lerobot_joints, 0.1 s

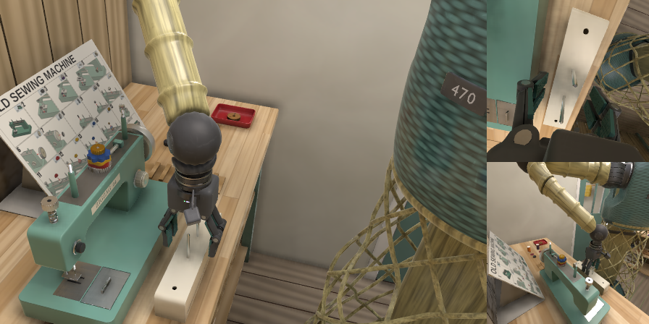R joints 97 58 34 134 53 54 37, 410 -280 88, -1 0 -100, -77 64 0, 77. Torso joints 830. Base. Camera 634 264 694, -41 -70 -58, -89 45 9
{"j1.pos": 96.6, "j2.pos": 57.7, "j3.pos": 34.1, "j4.pos": 134.4, "j5.pos": 52.6, "j6.pos": 54.1, "j7.pos": 37.2, "grip.pos": 69, "t1.pos": 829.7, "forward.pos": 0.0, "left.pos": 0.0, "turn_left.pos": 0.0}

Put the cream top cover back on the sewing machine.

{"j1.pos": 95.2, "j2.pos": 57.2, "j3.pos": 34.2, "j4.pos": 133.5, "j5.pos": 51.3, "j6.pos": 53.3, "j7.pos": 38.0, "grip.pos": 69, "t1.pos": 829.8, "forward.pos": 0.1, "left.pos": 0.0, "turn_left.pos": 0.0}
